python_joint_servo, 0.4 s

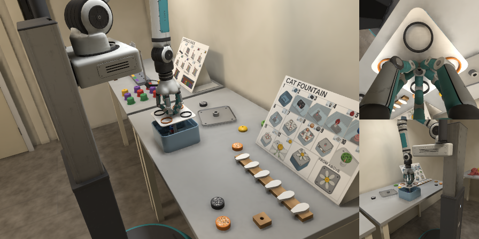R joints -18 47 140 -1 -7 34, 320 86 151, 0 0 -100, 96 -27 0, 19, tips 0 -17 145, 16 -5 145, 10 15 146, -11 14 146, -16 -6 146. Torso joints 930. Base. Camera -122 -983 686, 36 82 -45, 87 -46 -14
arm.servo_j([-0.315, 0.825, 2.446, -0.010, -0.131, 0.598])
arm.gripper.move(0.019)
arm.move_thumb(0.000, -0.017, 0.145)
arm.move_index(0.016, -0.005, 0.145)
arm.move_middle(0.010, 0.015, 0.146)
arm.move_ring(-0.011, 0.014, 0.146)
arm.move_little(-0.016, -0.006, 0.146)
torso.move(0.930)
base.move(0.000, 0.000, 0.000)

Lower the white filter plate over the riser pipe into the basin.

arm.servo_j([-0.312, 0.869, 2.424, -0.009, -0.153, 0.594])
arm.gripper.move(0.004)
arm.move_thumb(0.000, -0.002, 0.137)
arm.move_index(-0.002, -0.002, 0.135)
arm.move_middle(-0.008, -0.003, 0.130)
arm.move_ring(0.002, -0.004, 0.133)
arm.move_little(0.006, 0.006, 0.130)
